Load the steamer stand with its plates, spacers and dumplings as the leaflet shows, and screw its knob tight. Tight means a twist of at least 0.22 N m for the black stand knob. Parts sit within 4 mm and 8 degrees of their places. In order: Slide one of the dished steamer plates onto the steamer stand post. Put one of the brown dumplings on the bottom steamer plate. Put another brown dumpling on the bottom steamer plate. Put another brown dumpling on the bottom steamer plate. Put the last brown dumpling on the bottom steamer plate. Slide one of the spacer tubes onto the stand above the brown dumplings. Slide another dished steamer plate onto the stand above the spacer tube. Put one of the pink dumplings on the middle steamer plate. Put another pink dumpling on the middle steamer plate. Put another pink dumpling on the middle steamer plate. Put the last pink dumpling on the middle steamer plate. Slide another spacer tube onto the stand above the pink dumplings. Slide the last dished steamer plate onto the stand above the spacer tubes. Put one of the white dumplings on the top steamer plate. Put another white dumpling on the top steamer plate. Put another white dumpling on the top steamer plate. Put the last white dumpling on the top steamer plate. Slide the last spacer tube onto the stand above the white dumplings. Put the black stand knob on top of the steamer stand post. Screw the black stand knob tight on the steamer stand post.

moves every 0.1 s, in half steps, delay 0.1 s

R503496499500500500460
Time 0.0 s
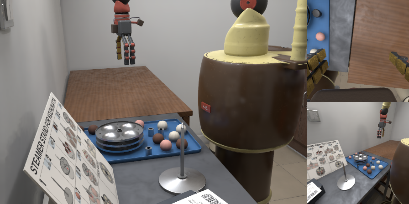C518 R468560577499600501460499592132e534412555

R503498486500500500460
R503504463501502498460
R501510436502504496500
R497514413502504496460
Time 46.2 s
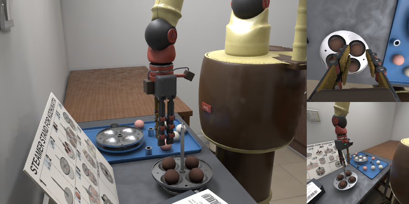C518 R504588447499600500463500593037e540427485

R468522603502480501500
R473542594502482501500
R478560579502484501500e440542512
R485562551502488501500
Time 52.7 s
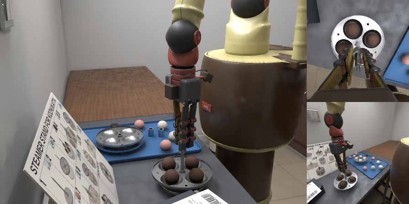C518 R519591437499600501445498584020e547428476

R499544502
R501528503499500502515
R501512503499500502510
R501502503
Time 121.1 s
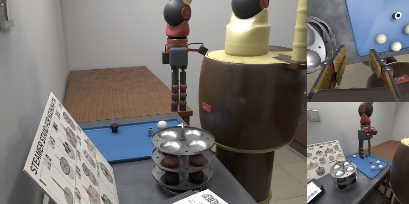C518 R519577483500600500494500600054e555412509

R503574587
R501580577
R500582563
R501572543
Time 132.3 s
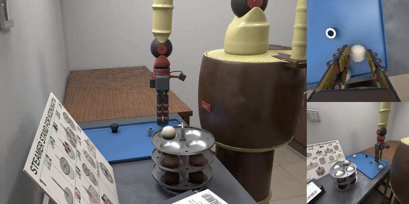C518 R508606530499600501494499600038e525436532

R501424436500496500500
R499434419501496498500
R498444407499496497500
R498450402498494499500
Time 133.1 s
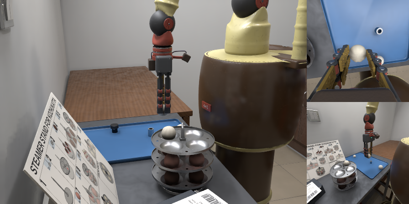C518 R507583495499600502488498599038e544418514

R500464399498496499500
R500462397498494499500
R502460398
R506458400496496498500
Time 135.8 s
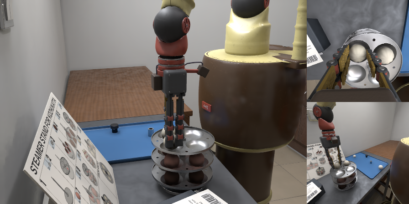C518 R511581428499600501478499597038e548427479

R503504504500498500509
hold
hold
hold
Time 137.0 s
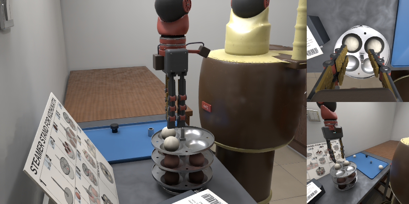C518 R512568435499600500477500597049e553419487

R517496609
R516510611
R518526610
R519534608
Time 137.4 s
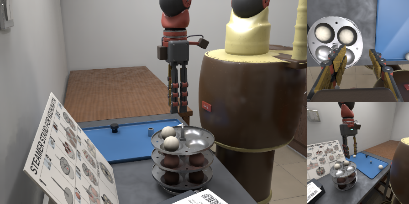C518 R516568457499600500477500597054e556413500

R518538606
R517538605
R518536606
R518534606
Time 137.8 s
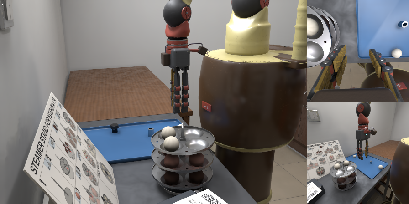C518 R519577479500600500477500597054e555413507

R518536606
R520538607
R518542606
R518546601
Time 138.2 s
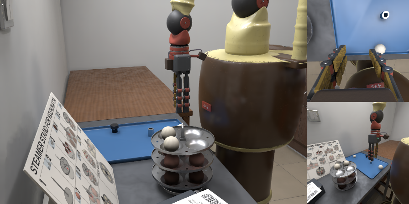C518 R522585501500600500477500597054e551416515

R515558590
R513568576
R510566552
R508554529
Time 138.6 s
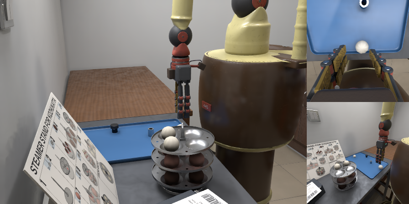C518 R525598519500600500477500597054e542424523

R505530512
hold
hold
hold
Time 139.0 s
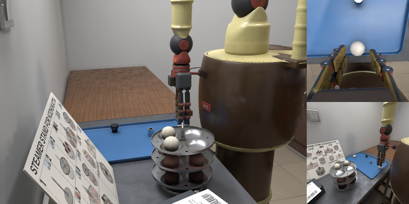C518 R526604521500600501477499597054e538431524

hold
hold
R502500501
hold
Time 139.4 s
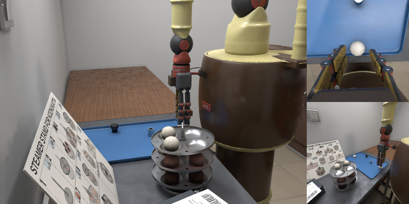C518 R526604521499600501477499597054e537431524

R500498500
hold
hold
hold
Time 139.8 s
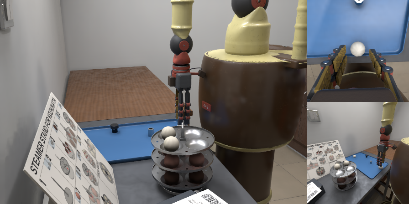C518 R525604520499600501477499597054e538431524

R504518502
R505536503
R504540502
R500530500499500502482
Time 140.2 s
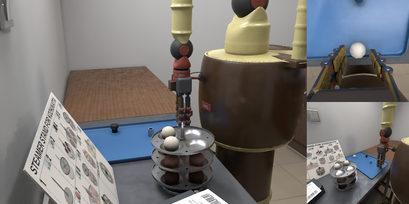C518 R526609521500600501477499597054e537435523

R502518501
hold
R502498501
hold
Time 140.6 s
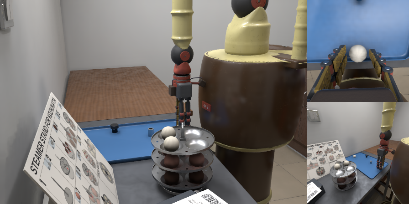C518 R526613520499600501477499597053e537440523

R502498501
hold
hold
hold
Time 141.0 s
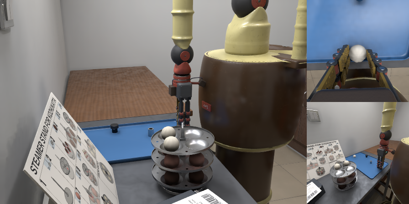C518 R526613520499600501477499597039e538440523

R502474501500500500495e538482508
R502450496e560464510
R501426480
R499414457
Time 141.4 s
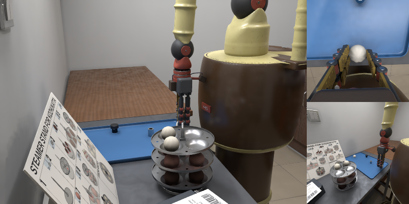C518 R526606520499600501477499597039e545436525

R496420433
R495432417
R498440407
R500444403
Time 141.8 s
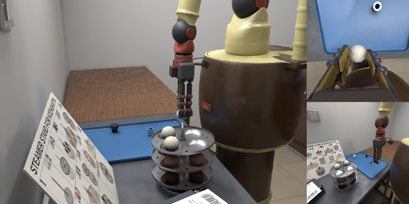C518 R525591505498600502477498597038e557424521

R502444403
R503444401
R504444399
R504446399
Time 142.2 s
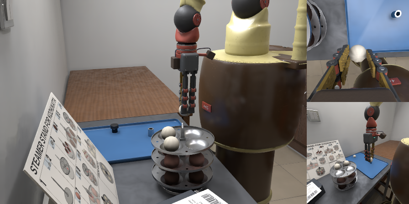C518 R526579484498600502477498597038e564418515

R503452396
R503464396
R501488395
R500514397
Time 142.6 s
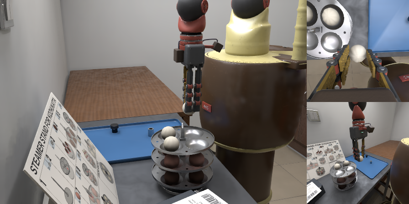C518 R527571462498600502477498597038e566416509

R502536420
R502546447
R503542477
R504532493
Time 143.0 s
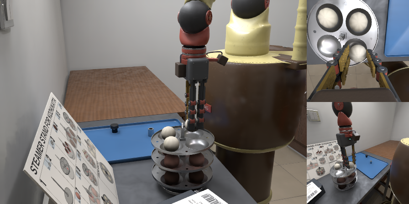C518 R527579446499600502477498597038e562422496

R504516502
hold
hold
R498498499
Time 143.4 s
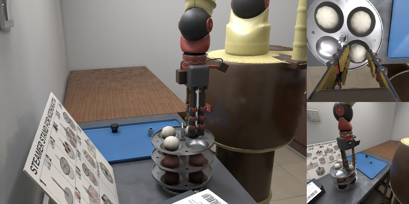C518 R527582446499600501477499597038e560425494

R499500497500500500514
R500498500500500500509
hold
R501496503
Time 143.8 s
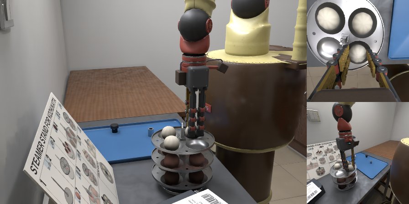C518 R527583446499600501477499597039e560426493

R501498503
hold
R501494503
R501474503
R497450505500500500506
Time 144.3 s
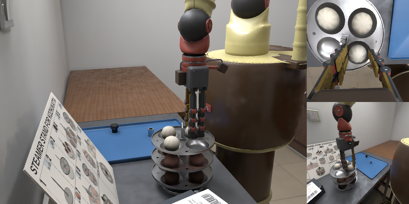C518 R527583446499600501477499597048e560426493

R487430516
R475422532e516468548
R449436548
R429462561
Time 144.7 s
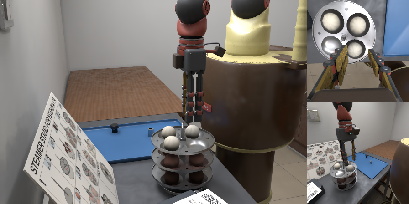C518 R524570448499600501477499597048e564418501

R414490560
R408510554
R407524551
R409528552
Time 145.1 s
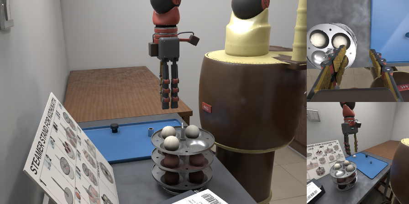C518 R507566460500600500477500597054e557418507

R410530553
R411532551
R409532551
R408532550
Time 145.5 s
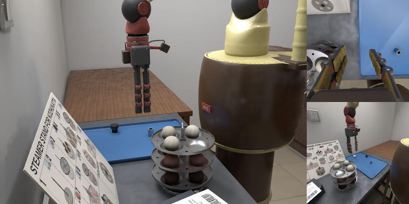C518 R487573470500600501477499597054e544424507

R409532548
R409534546
R412538545
R412540545
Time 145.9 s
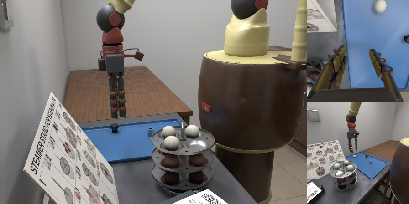C518 R468580479500600501477499597054e530432508

R410542544
R409546542
R421560536
R435568527
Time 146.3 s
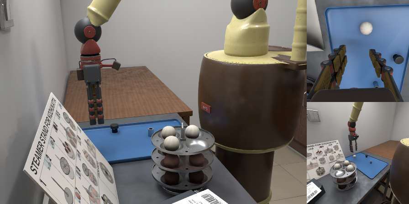C518 R449589487500600501477499597054e516443511

R460566518
R480550508
R496528504
hold
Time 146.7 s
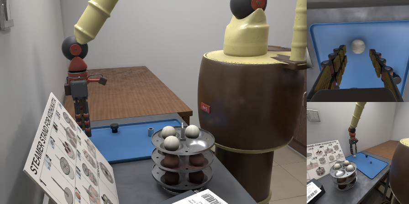C518 R438603491500600501477499597054e507455511

hold
hold
R502518501
R500538500
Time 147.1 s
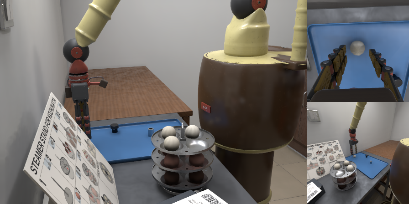C518 R438604491499600501477499597054e506456511

R500544500
R497532501499500502482
R501516503
R504504502
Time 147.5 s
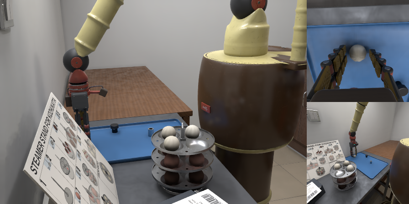C518 R438612491499600501477499597054e504462510

hold
hold
hold
hold
